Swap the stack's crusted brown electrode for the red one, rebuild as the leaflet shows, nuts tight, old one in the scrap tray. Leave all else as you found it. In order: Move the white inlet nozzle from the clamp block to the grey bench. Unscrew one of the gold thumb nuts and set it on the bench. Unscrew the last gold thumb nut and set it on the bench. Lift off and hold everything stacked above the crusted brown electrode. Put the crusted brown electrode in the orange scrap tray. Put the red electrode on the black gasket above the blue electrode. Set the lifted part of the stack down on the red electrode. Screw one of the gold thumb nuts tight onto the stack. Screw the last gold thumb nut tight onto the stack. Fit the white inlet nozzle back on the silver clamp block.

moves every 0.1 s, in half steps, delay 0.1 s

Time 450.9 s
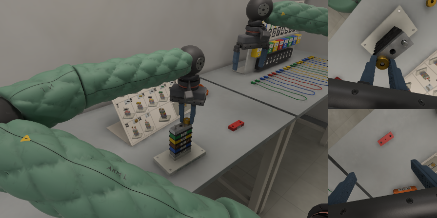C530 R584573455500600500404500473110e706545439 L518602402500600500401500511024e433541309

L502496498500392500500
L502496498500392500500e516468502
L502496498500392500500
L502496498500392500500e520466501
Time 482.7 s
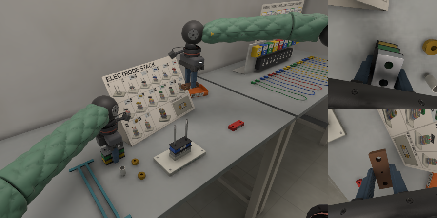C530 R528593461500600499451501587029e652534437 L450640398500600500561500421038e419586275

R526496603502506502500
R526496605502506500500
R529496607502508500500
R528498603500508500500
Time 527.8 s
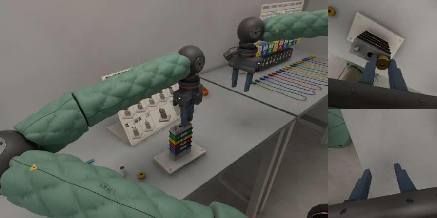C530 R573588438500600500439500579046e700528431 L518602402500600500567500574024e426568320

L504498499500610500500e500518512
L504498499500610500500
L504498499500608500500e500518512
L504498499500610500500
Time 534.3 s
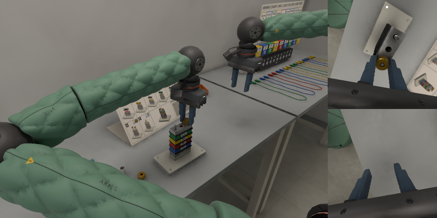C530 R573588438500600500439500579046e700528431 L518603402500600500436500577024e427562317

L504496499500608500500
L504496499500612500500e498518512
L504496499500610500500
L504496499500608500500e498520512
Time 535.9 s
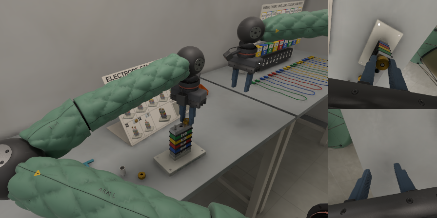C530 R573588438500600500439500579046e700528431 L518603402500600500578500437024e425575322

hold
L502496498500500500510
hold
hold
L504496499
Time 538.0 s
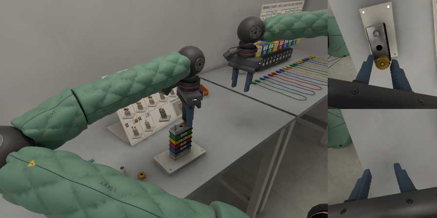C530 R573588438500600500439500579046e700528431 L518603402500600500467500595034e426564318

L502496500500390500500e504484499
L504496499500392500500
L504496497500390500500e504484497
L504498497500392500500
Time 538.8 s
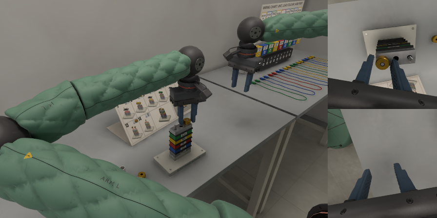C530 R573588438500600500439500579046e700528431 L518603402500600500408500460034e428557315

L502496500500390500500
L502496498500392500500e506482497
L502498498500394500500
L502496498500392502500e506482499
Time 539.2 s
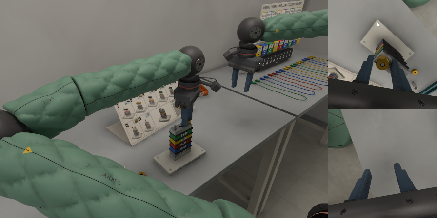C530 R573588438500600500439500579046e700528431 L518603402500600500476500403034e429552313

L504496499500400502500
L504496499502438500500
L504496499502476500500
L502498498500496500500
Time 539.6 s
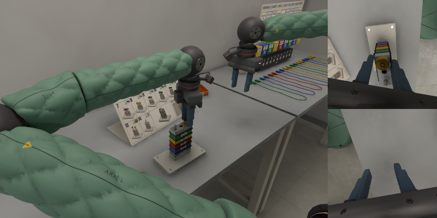C530 R573588438500600500439500579046e700528431 L518603402500600500533500405034e430549312

L502498498500500500466
hold
hold
hold
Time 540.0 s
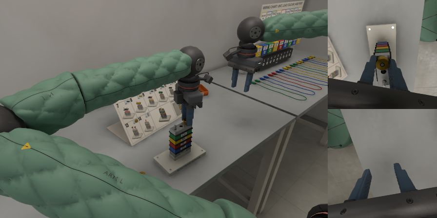C530 R573588438500600500439500579046e700528431 L518603402500600500535500406024e430549312

L502496500500508500500
L502496500500546500500e499504508
L502496500500588500500
L502496500500606500500
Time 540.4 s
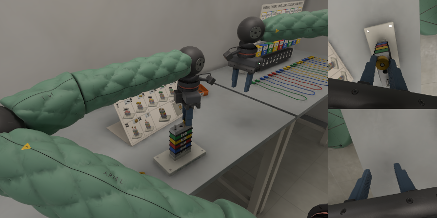C530 R573588438500600500439500579046e700528431 L518603402500600500512500401024e430550312

L502494500500608500500e496520515
L502494500500612500500
L502494500500610500500e496518515
L502494500500608500500
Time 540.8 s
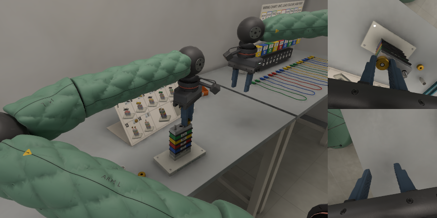C530 R573588438500600500439500579046e700528431 L518603402500600500436500424024e429554314

L504494499502610500500e498518514
L504494499502612500500
L504492499500612500500
L504492499500612500500e496518513
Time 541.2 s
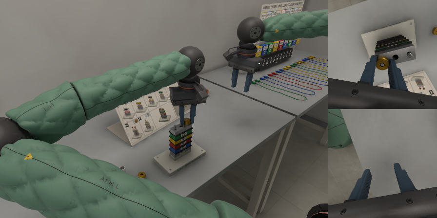C530 R573588438500600500439500579046e700528431 L518603402500600500400500495024e428558315

L504492499502610500500e497514508
L504492499502610500500e498520512
L504492499500610500500e498520514
L504492499500608500500e498516512
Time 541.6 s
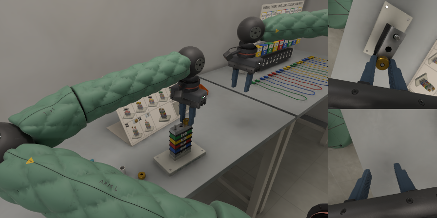C530 R573588438500600500439500579046e700528431 L518603402500600500429500570024e427562317

L504490499500610500500e498518512
L504490499500610500500e498518512
L504490499500608500500e498518512
L504490499500608500500e498516512
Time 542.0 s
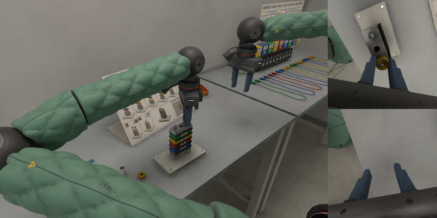C530 R573588438500600500439500579046e700528431 L518603402500600500503500600024e426565318

L504490499500610500500e498518512
L504490499500608500500e498518512
L504490499500602500500e500518514
L504488499500562500500e499512510
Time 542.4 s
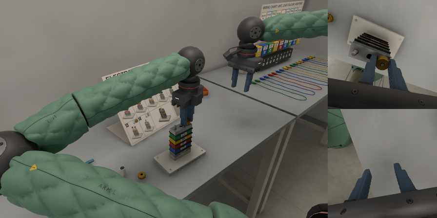C530 R573588438500600500439500579046e700528431 L518603402500600500575500566024e426568320

L504488499500524500500e501504508
hold
hold
L504488499500544500500
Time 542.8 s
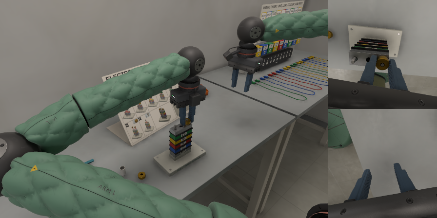C530 R573588438500600500439500579046e700528431 L518603402500600500586500550024e426570320

L504490499500588500500e500516512
L504490499500604500500e499514510
L504490499500606500500e500516512
L504490497500608500500e500518512
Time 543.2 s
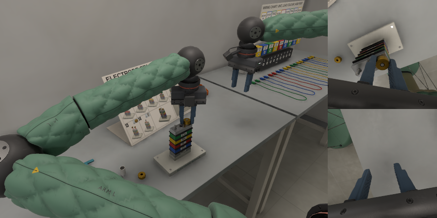C530 R573588438500600500439500579046e700528431 L518603402500600500600500491025e425572321

L504492497500604500500e499516510
L504492497500564500500
L504494499500524500500
hold
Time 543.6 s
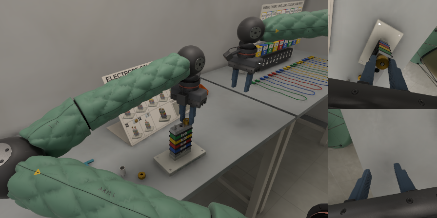C530 R573588438500600500439500579046e700528431 L518602402500600500578500438025e425574322

hold
L502494498500502500515
hold
hold
hold
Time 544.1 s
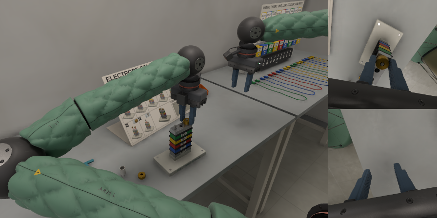C530 R573588438500600500439500579046e700528431 L518602402500600500578500437037e425574322

hold
L504498499
hold
hold
hold
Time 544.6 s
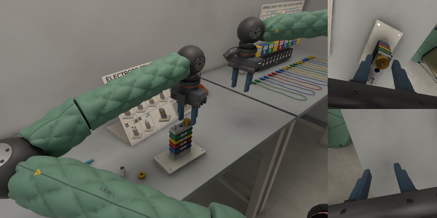C530 R573588438500600500439500579046e700528431 L518602402500600500577500437040e425574323

L502496498
hold
L500496498
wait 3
L504480497500484500500
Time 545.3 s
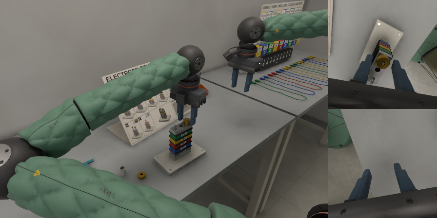C530 R573588438500600500439500579046e700528431 L518602402500600500577500437040e425574322

L499466494500468500503
L475462477500462500500
L448470459500462500500
L428482447500462500500e478518412
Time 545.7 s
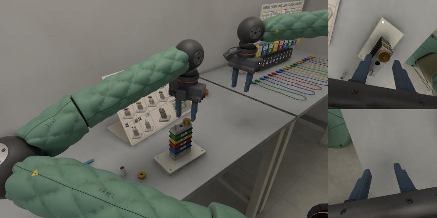C530 R573588438500600500439500579046e700528431 L516597400500600500588500452043e425573319

L422494444500462500500e479526404
L422502442500462500500e483534403
L424512444500462500500e487540405
L428526447500462502500e492542408
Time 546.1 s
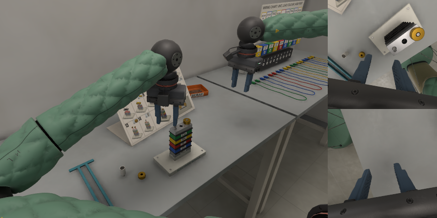C530 R573588438500600500439500579046e700528431 L498596388501600500598500480043e420578297

L435542452498462502500e494544414
L444558459498462500500e499540419
L457574467500464500500
L470584476500462502500
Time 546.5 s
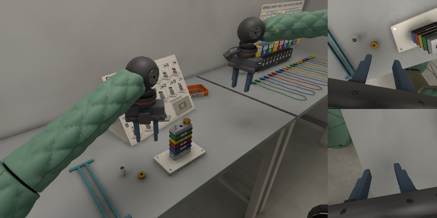C530 R573588438500600500439500579046e700528431 L484605378500600500600500509043e419587277

L482588484500462502500
L495574495500464500500
L502556498500466500500
L502530498500478500500
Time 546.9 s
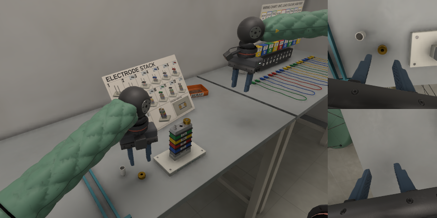C530 R573588438500600500439500579046e700528432 L479624374500600500593500537043e420594266

L502508498
hold
hold
hold
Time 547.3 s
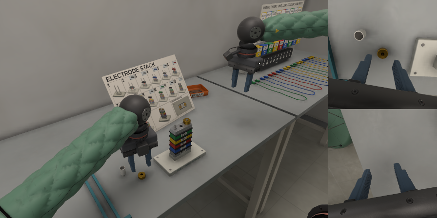C530 R573588438500600500439500579046e700528432 L479628374500600500589500545043e420595265

hold
L504496499
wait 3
L502516500500484502497
L502534500500468502500
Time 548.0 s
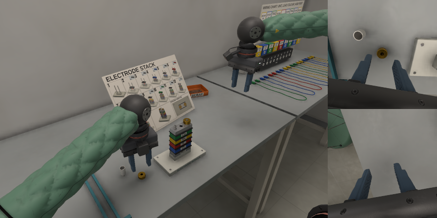C530 R573588438500600500439500579046e700528432 L479628374500600500589500545043e420595265

L502542500500460500500
L500538500500464500500
L502528498502480500500
L504518497502494500500
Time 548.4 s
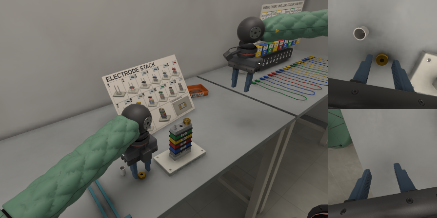C530 R573588438500600500439500579046e700528432 L479637375500600500574500567040e420596264

hold
hold
L502496500500500500460
hold
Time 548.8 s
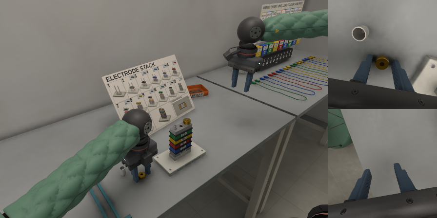C530 R573588438500600500439500579046e700528432 L479640375500600500572500569040e420597264

hold
hold
hold
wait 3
L502468500500484500500
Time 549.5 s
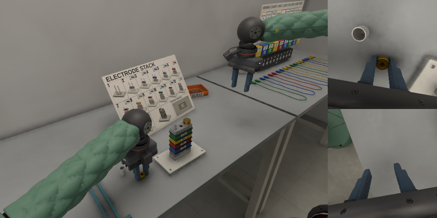C530 R573588438500600500439500579046e700528432 L479640375500600500572500569024e420597264

L502438500500468500500
L502414498500462500500
L504400499500462500500
L510398503498462500500
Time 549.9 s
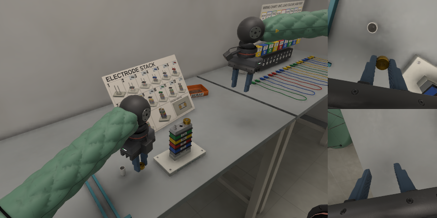C530 R573588438500600500439500579046e700528432 L479626375500600501555499584024e420595265

L517398510498462500500e495470551
L531404518500462500500e497462565
L546412526500462502500e497458579
L561430536500462500500e500454591
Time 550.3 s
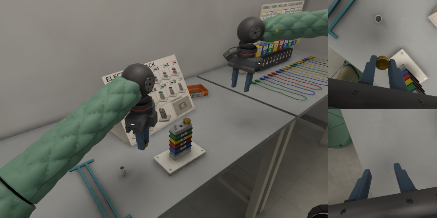C530 R573588438500600500439500579046e700528432 L485603379500600500525500597024e419586279

L573448545500462500500e505450600
L579466550500462500500e510452604
L581484550500464500500e513458599
L570502541500462500500e513468581
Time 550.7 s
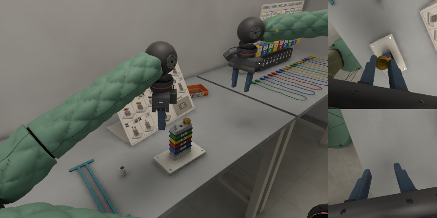C530 R573588438500600500439500579046e700528432 L499595388499600500500500600024e420578295

L548514528500464498500
L524512513502478498500
hold
hold
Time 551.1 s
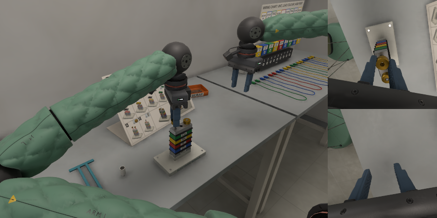C530 R573588438500600500439500579046e699528432 L507598394500600500479500598024e422573307

L504496497
hold
hold
L502500500
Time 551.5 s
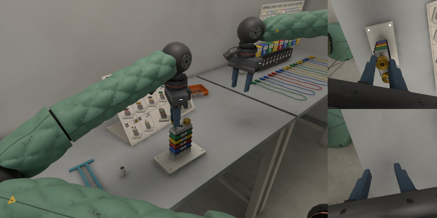C530 R573588438500600500439500579046e700528431 L508598394500600500479500598024e422573307

L502502498500498500500
L504504497500484500500
L504504497500470500500
L502504500500464500500
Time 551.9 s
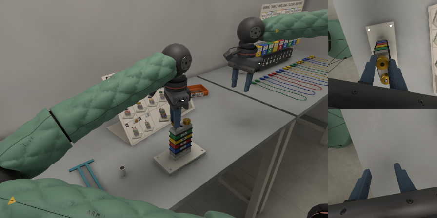C530 R573588438500600500439500579046e700528432 L508599394500600500472500596024e422574307

L502504500500464500500
L504504497500464500500
L504504497500464502500
L502504500500464502500e500496502
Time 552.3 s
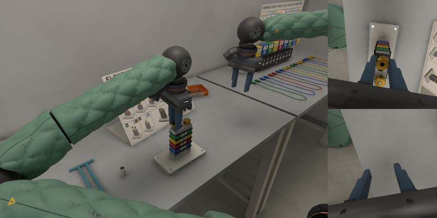C530 R573588438500600500439500579046e700528432 L508601394500600500446500584024e422574306

L502504500500466500500
L504500499500478500500
hold
hold
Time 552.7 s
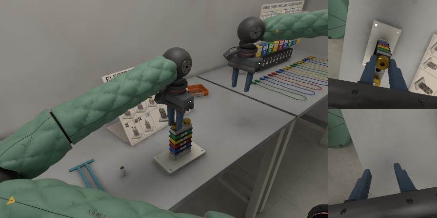C530 R573588438500600500439500579046e700528431 L508602394500600500432500573024e422573306

L502500498500538500500
L502500498500580500500
L502500498500596500500e499512506
L502500498500598500500
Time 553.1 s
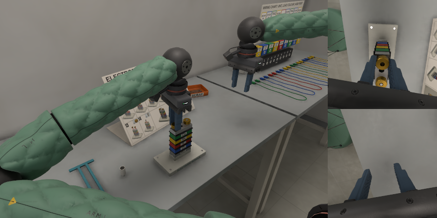C530 R573588438500600500439500579046e700528431 L508602394500600500463500593024e422575307

L502500498500600500500
L502500500500598500500e499510508
L502500500500598500500
L502500500500600500500
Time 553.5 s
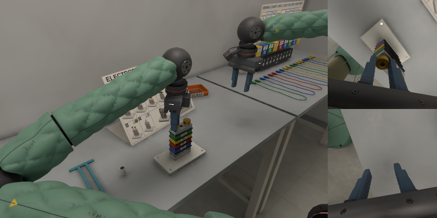C530 R573588438500600500439500579046e700528432 L508602394500600500543500590024e422577307

L502500500500598500500e501510510
L502500500500600500500
L502498500500600500500
L502498500500600500500e499514510
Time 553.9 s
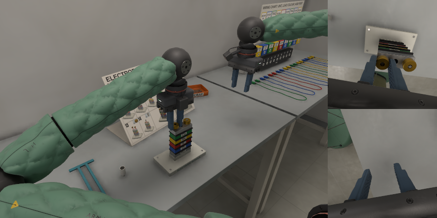C530 R573588438500600500439500579046e700528432 L507602393500600500588500547024e421578308

L502498500500598500500
L502498500500598500500e501508510
L504498499500600500500
L504498499500594500500
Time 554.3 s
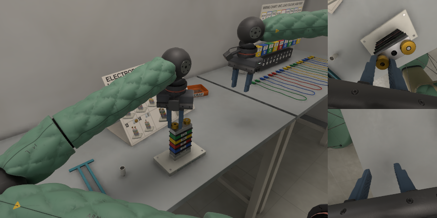C530 R573588438500600500439500579046e700528432 L507602393500600500597500476024e421580309

L504498499500558500500
hold
hold
L504498499502502500500
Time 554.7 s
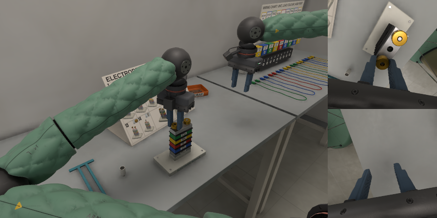C530 R573588438500600500439500579046e700528431 L507602393500600500583500444024e421582310

hold
hold
L504498499500500500510
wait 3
L502498498500494500500
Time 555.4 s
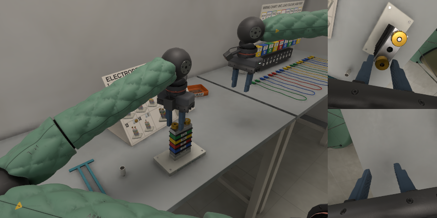C530 R573588438500600500439500579046e700528431 L508602394500600500583500444034e421582310

L502498498500454500500e502492500
L502496498500412502500
L502494498500396502500
L504496499502392500500e502494502
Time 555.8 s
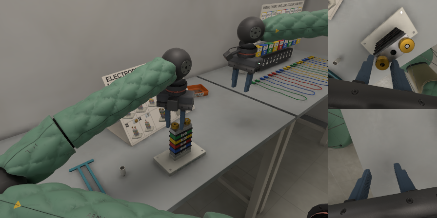C530 R573588438500600500439500579046e700528431 L507602393500600500600500494034e421580309

L504498499502388500500
L502496498500392500500e502490500
L502496498500390500500
L504496499500390500500
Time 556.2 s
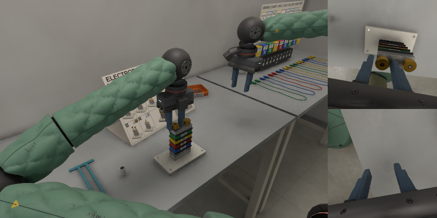C530 R573588438500600500439500579046e700528431 L507602394500600500578500563034e421578308

L504498499500392500500e502490502
L502496500500390500500
L502496498500390500500
L504498497500390500500e502492502
